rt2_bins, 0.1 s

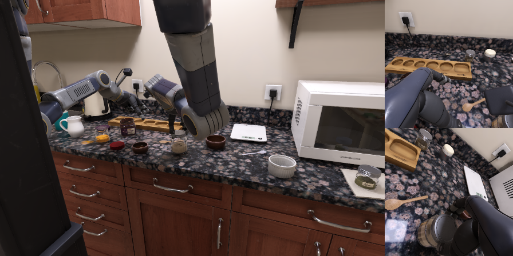R 491 -30 85, -5 -4 -100, 91 -40 -3, 52, tips 13 10 124, 24 77 125, 6 76 124, -10 43 56, -22 42 51. L 497 142 154, 25 -53 -81, -91 -41 -1, 92, tips 16 8 124, 23 -97 127, 6 -101 126, -10 -41 66, -21 -39 60. Base. Camera -261 -352 409, 88 31 -35, 33 -94 -1

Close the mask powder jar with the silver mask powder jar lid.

0 128 128 128 128 128 123 157 128 128 128 128 128 128 128 128 128 128 128 128 128 128 128 128 128 128 128 128 128 11 128 128 128 128 128 128 128 128 128 128 128 128 128 128 128 128 128 128
